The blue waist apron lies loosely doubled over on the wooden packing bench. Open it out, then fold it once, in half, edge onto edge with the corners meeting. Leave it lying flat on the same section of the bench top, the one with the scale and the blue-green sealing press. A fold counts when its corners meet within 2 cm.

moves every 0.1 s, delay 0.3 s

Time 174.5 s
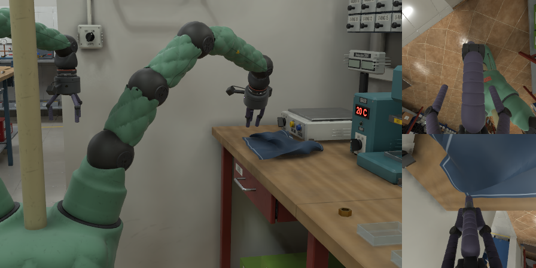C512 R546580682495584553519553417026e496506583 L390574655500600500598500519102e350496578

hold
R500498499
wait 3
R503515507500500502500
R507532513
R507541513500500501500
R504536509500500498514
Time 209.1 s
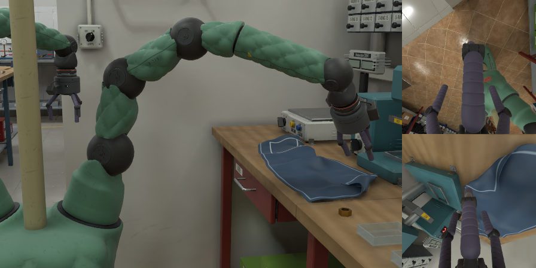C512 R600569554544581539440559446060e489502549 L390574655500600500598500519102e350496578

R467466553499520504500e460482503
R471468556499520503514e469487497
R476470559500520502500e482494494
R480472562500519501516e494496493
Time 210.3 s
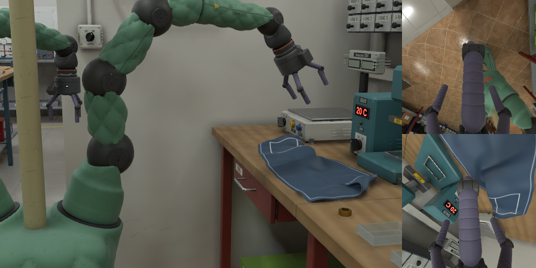C512 R579545601552585510417553484102e471491551 L390574655500600500598500519102e351496578

R501520471500486501470
R501528458500480500500
R502530454501478500460
R502530453500477499470
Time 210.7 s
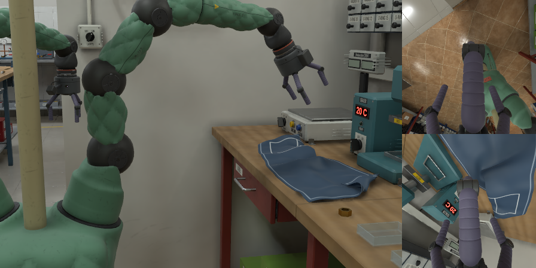C512 R579548598551585513418553479100e470491551 L390574655500600500598500519102e351496578

R503531453500477499474
R503531453500477499500
R504532453500477499481
R505534453500476499500
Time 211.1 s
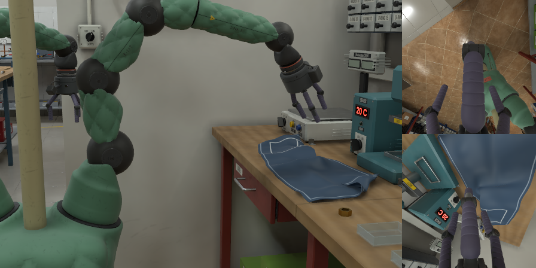C512 R580558583546585525425553460051e467491552 L390574655500600500598500519102e351496578

R507537453499476499487
R510541454499477498500
R512544455499478498493
R514546457498479498500
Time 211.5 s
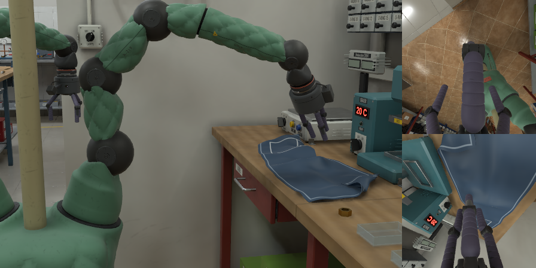C512 R582570569539585536438553442025e474495553 L390574655500600500598500519102e351496578

R516545459499481498500
R518538466500486500500
R521528474502492503500
R523515481502497504500
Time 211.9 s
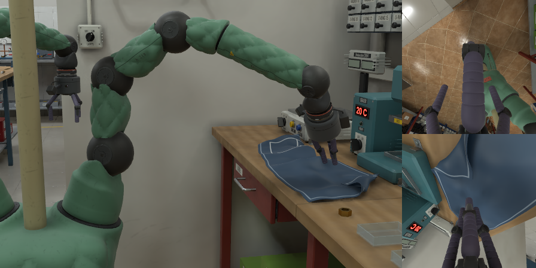C512 R587584555530585543455553428018e488503548 L390574655500600500598500519102e351496578

R523507485501500501500
R520504487497501494500
R516503489492501486500
R511504492489500480500
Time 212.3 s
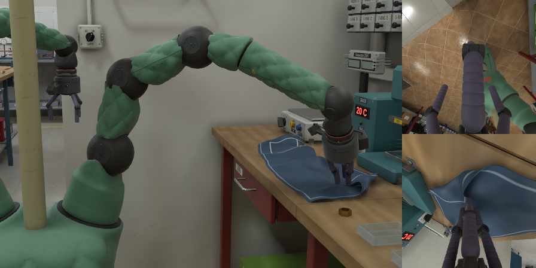C512 R594592548524585547458553426018e500511543 L390574655500600500598500519102e350496579

R506503495488500479514
R506503496493500488500
R507503497499500499529
R510502498503500506500
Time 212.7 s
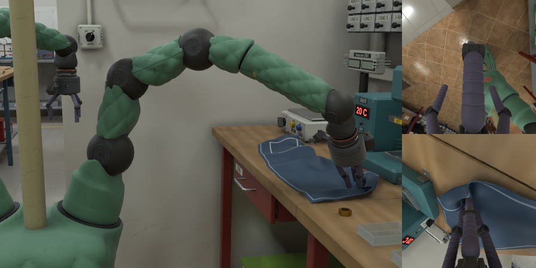C512 R598593545539583539468553421017e497510545 L390574655500600500598500519102e350496579

R511502498504500508540
R510503499504501507531
R509503499503500506527
R510501499503500505500
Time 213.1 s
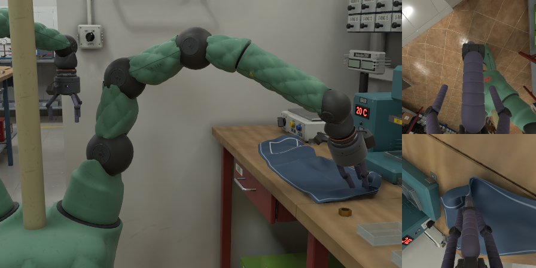C512 R601592545539583539467553421045e499511544 L390574655500600500598500519102e351496579

R511501499502500504518
R511501500502500503500
R511501501502500502519
R511501502502500502500
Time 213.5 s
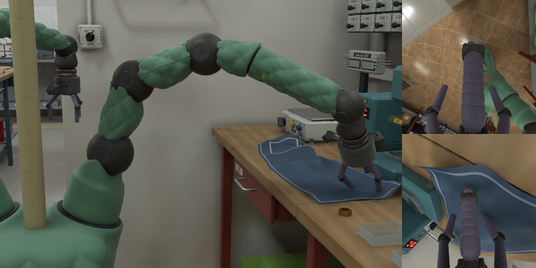C512 R605593545534584542464553423080e504514542 L390574655500600500598500519102e351496579

R512502502
hold
hold
hold
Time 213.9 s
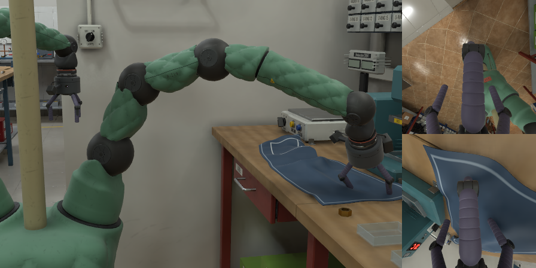C512 R609594545532584543463553424101e508517541 L390574655500600500598500519102e350496579

R502501500
hold
hold
hold
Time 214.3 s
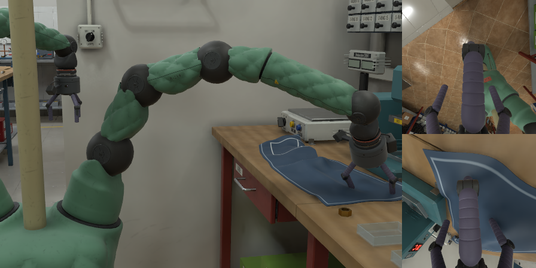C512 R609593545531585543462553424102e510518541 L390574655500600500598500519102e351496579

hold
hold
R500480502501501501500
R498459506502503502500
R492442516503506503500
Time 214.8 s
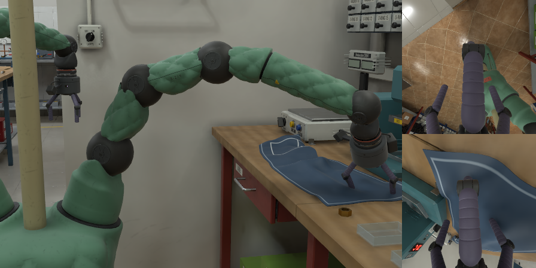C512 R610593545530585543462553424102e510518541 L390574655500600500598500519102e351496579

R484439527502510502500
R477447538502513502500
R475453545501516502500
R473459549501517502500
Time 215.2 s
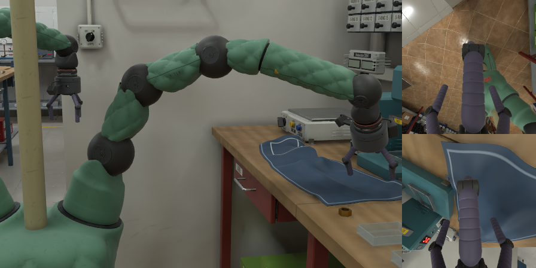C512 R608580550530585544457553427102e506512543 L390574655500600500598500519102e350496579

R472462551501518501500
R472464554501518501500e456476516
R472467556501517500500e460480512
R474470558501516500500e466486507
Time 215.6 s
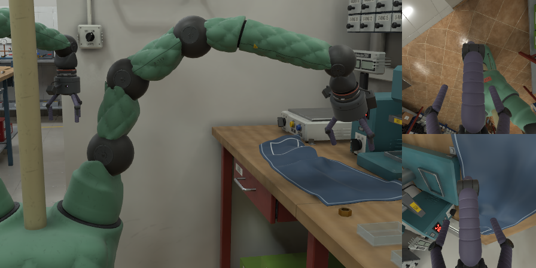C512 R600566565537585538443553437102e492501550 L390574655500600500598500519102e350496578

R475473559501515500500
R477476561501514500500
R478479562501513500500
R480482564501512500500
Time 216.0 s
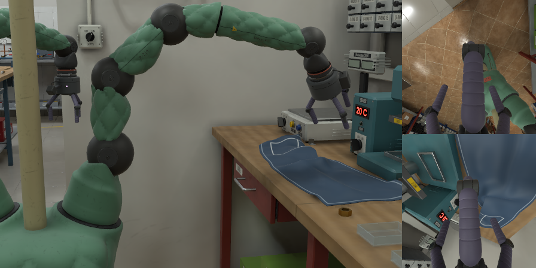C512 R592557584543585531432553449102e479495554 L390574655500600500598500519102e350496578

R481484565501511500500
R482487566501510500500
R483488567501509500500
R483489567501509500500
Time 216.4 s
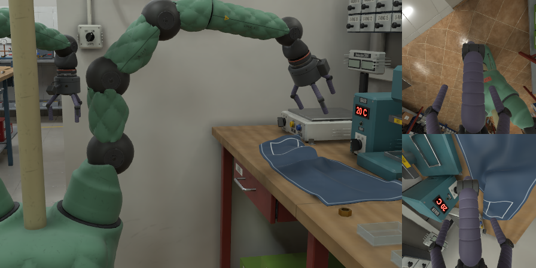C512 R585551604547585525426553459102e477494554 L390574655500600500598500519102e351496578

R484491567501509500500
R484492568501508500500
R485493568501508500500
R485493568501508500500
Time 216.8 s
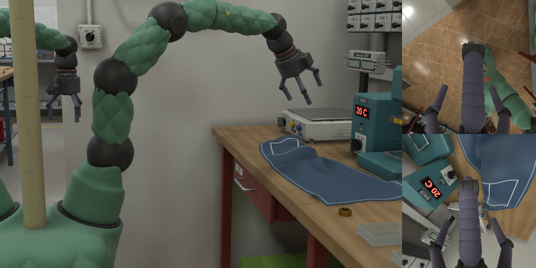C512 R580548626549585520422553467102e481496560 L390574655500600500598500519102e351496578

R485494568501508500500
R485493568501507500500
R486494564501507499500
R489495546
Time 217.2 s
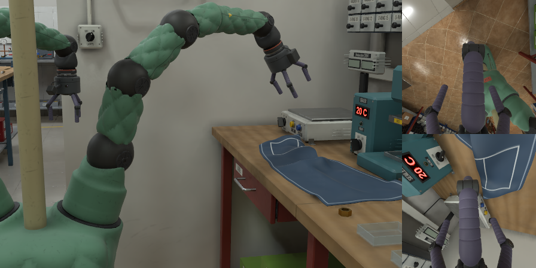C512 R576547648550585516419553474102e488501572 L390574655500600500598500519102e350496578

R493497525
hold
hold
R499498499500500500500
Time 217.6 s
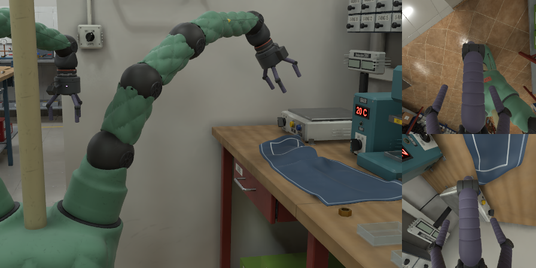C512 R572546665552585513418553480102e491508587 L390575655500600500598500519102e350496578

hold
hold
hold
R504518494501502498483
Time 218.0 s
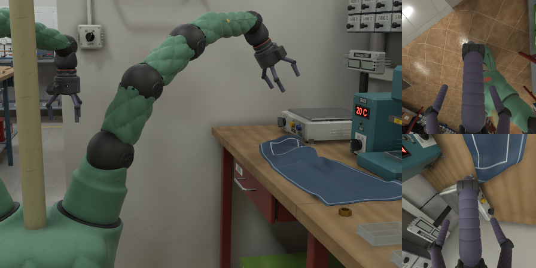C512 R572546666552585513418553480102e491508587 L390574655500600500598500519102e350496578

R509539490501504497468
R512558486501506496500
R513563486501506495462
R509565488501505496500
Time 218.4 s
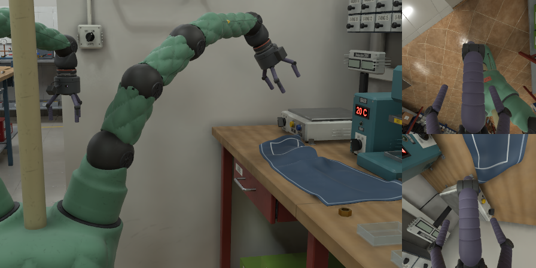C512 R573550665553584512418554481102e491508586 L390574655500600500598500519102e350496578

R506562491501504497500
R503545494
hold
R500507498
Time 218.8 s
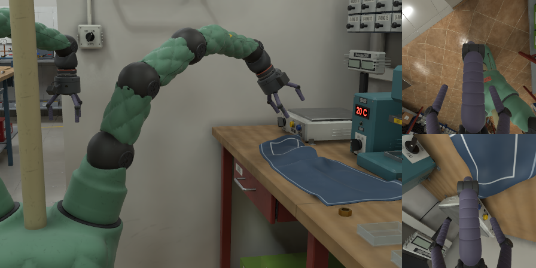C512 R577571661557581509420558487088e491511584 L390574655500600500598500519102e350496578

hold
hold
R499498499
hold
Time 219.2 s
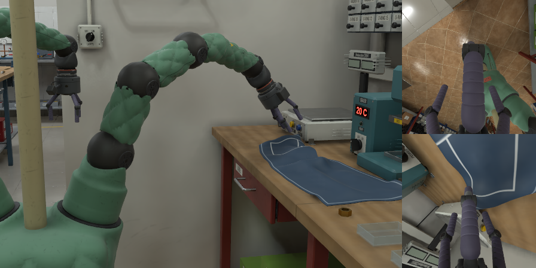C512 R577578661558581509420559488064e492513585 L390574655500600500598500519102e350496578

hold
R499513499
R499527499
R499539499
R499539499500500499488
R497527498
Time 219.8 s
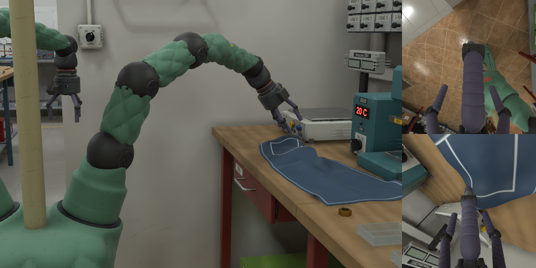C512 R577581661558581509420559488064e492514585 L390574655500600500598500519102e350496578

R495514498500500500475
R494504497
R494502498500500500463
R495503498
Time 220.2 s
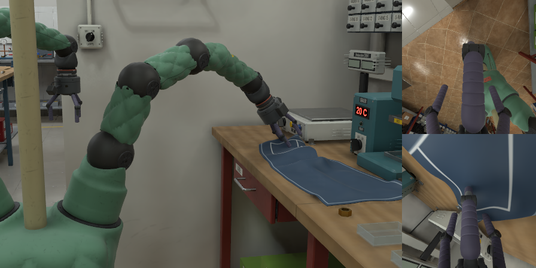C512 R577591661559581509420559488064e493517586 L390574655500600500598500519102e350496578

R496502498500500500472
R496502498
R496502498500500500490
R495503499500500500492
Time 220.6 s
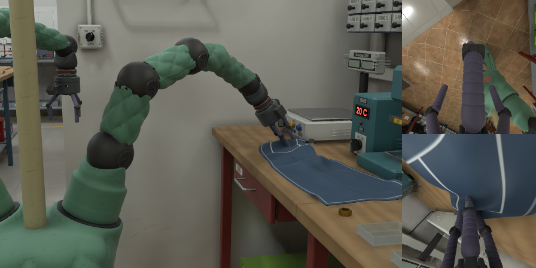C512 R575592661558581509420559488019e492517586 L390574655500600500598500519102e350496578

R495503499500500500495
R496503499
R497499499
R495481502
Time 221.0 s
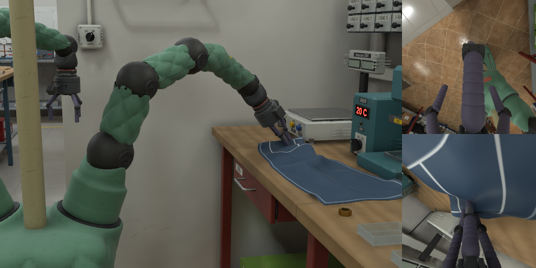C512 R574593660559580509421560488007e492517585 L390574655500600500598500519102e350496578

R493459505
R490439509500499501500
R487430511500498500500
R484430514500497500500
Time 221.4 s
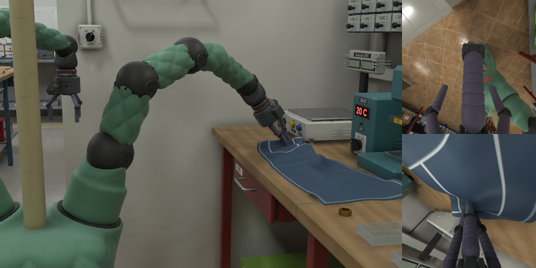C512 R573589661558581509420559488007e491515585 L390575655500600500598500519102e350496578

R484434515500497500500
R487452512
R493472506
hold
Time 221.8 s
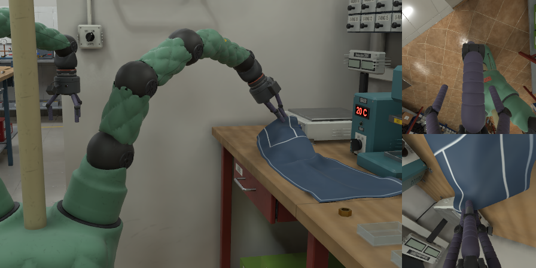C512 R569568665558581511421559486007e488510584 L390574655500600500598500519102e350496578

hold
hold
hold
hold
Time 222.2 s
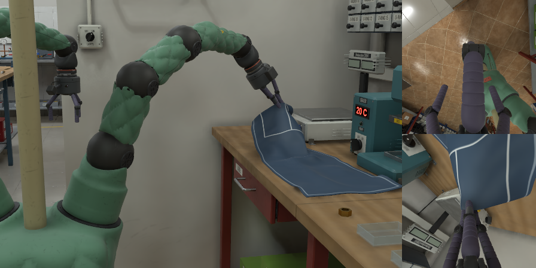C512 R568562667558581511421559485007e488509585 L390574655500600500598500519102e350496578

hold
hold
hold
hold
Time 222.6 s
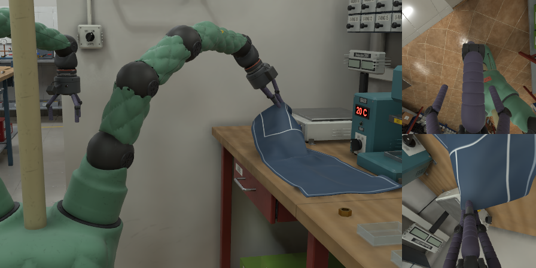C512 R568561667558581511421559485007e488509585 L390574655500600500598500519102e350496578

hold
hold
hold
hold
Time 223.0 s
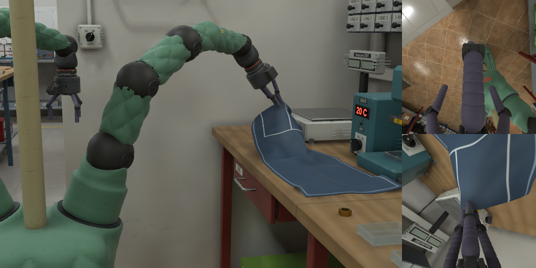C512 R568561667558581511421559485007e488509585 L390574655500600500598500519102e350496578

hold
hold
hold
hold
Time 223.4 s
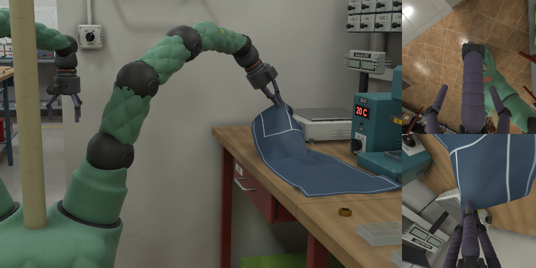C512 R568561667558581511421559485007e488509585 L390574655500600500598500519102e350496578

hold
hold
hold
hold
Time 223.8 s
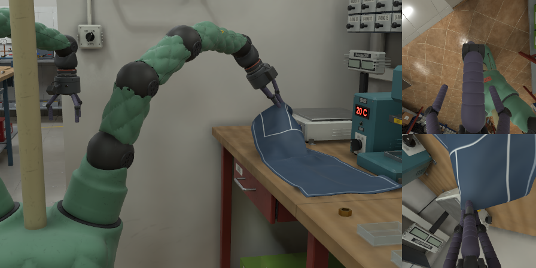C512 R568561667558581511421559485007e488509585 L390574655500600500598500519102e350496578

hold
hold
hold
hold
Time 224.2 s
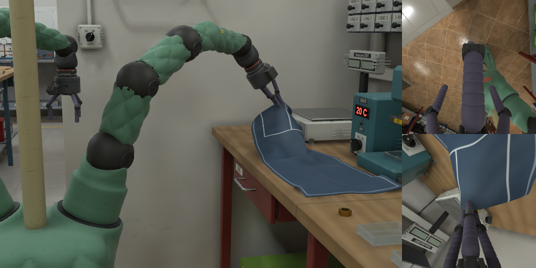C512 R568562667558581511421559485007e488509585 L390574655500600500598500519102e350496578

R487494511500498500500
R476490523500496500500
R468480527
R468470521500497500500
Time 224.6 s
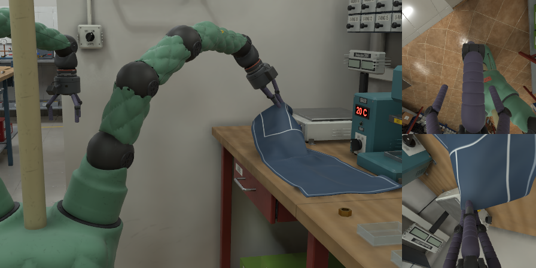C512 R567561668558581511421559485007e488509585 L390574655500600500598500519102e350496578

R476459505
R484454492
R492463488501500500500
hold
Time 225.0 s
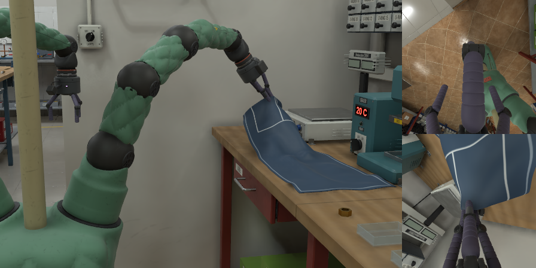C512 R558554675557581513421559482007e485508588 L390574655500600500598500519102e350496578

hold
hold
R499497499
hold
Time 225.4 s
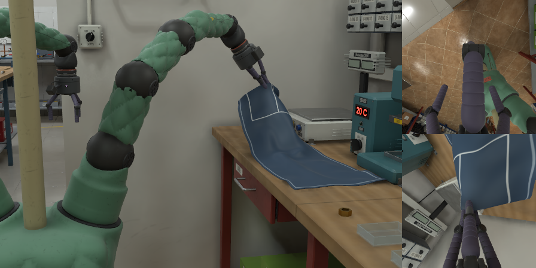C512 R556545673557581514421559482007e484505585 L390574655500600500598500519102e350496578

hold
hold
hold
hold
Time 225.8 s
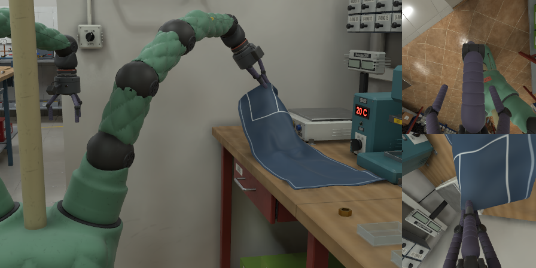C512 R556545673557581514421559482007e484505585 L390574655500600500598500519102e350496578

hold
R503494478
R508490458
R512486440500499501500
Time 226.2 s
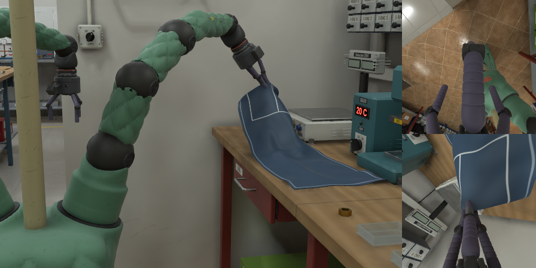C512 R556545673557581513421559482007e484505585 L390574655500600500598500519102e350496578

R513486433
R513490433499499502500
R513495433
R513501433499500502500
